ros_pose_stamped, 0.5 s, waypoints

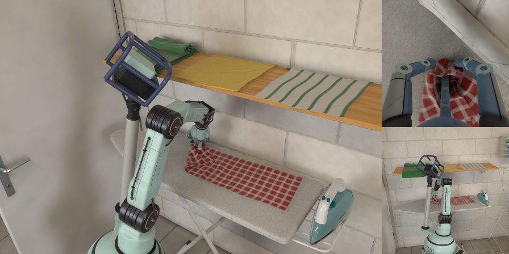R 264 441 903, -12 39 -91, 82 -49 -31, 41, tips 0 -31 146, 26 15 146, -22 12 145. Camera 116 -1027 1866, 7 86 -50, 99 -12 -7
pose: {position: {x: 0.2643, y: 0.4408, z: 0.9035}, orientation: {x: -0.861, y: -0.464, z: -0.043, w: 0.205}}
gripper: {position: 0.0412}
thumb: {thumb_x: 0.0000, thumb_y: -0.0311, thumb_z: 0.1463}
index: {index_x: 0.0262, index_y: 0.0146, index_z: 0.1464}
middle: {middle_x: -0.0216, middle_y: 0.0121, middle_z: 0.1447}

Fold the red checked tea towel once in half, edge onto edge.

pose: {position: {x: 0.2615, y: 0.4426, z: 0.9119}, orientation: {x: -0.861, y: -0.464, z: -0.043, w: 0.205}}
gripper: {position: 0.0498}
thumb: {thumb_x: 0.0000, thumb_y: -0.0309, thumb_z: 0.1463}
index: {index_x: 0.0261, index_y: 0.0150, index_z: 0.1464}
middle: {middle_x: -0.0336, middle_y: 0.0203, middle_z: 0.1476}
